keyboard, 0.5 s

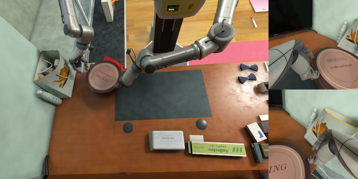R -375 751 430, 7 96 -29, -90 -6 -43, 13, tips 15 29 134, 16 71 135, 7 47 81, -10 44 71. L -150 750 343, -56 81 18, 38 6 92, 31, tips 13 -18 134, 17 -83 135, 7 -47 80, -11 -43 72. Camera 856, -6 93 36, 100 7 0

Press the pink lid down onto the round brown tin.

R> d21 f9 s9 x1 L> a21 f10 w8 q1 l8
